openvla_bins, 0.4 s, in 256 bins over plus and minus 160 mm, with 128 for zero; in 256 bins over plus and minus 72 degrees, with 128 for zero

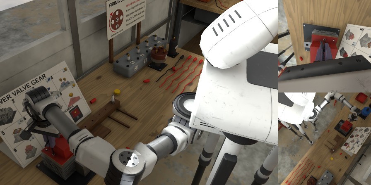R -327 189 941, -5 76 64, -97 -18 13, 4. Base. Camera 957, 5 -76 -64

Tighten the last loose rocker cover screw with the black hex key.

127 129 128 123 194 184 0 128 128 128
